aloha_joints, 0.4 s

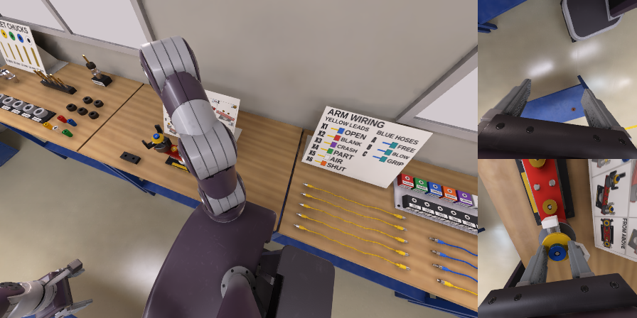R joints 41 10 37 111 -1 21 143, 285 -387 162, -1 0 -100, -6 -100 0, 37. L joints 1 15 41 99 0 24 56, 398 195 146, 0 0 -100, -84 54 0, 89. Torso joints 815. Base. Head -69 61. Camera -35 -63 824, 17 -46 -87, -93 -36 0
[0.020, 0.268, 0.710, 1.735, 0.000, 0.427, 0.984, 0.95, 0.718, 0.182, 0.649, 1.941, -0.010, 0.374, 2.491, 0.40, 0.815, 0.000, 0.000, 0.000, -1.207, 1.058]

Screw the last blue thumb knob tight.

[0.021, 0.266, 0.711, 1.737, 0.000, 0.425, 0.983, 0.95, 0.722, 0.124, 0.610, 1.966, 0.000, 0.444, 2.460, 0.40, 0.815, 0.000, 0.000, 0.000, -1.206, 1.058]
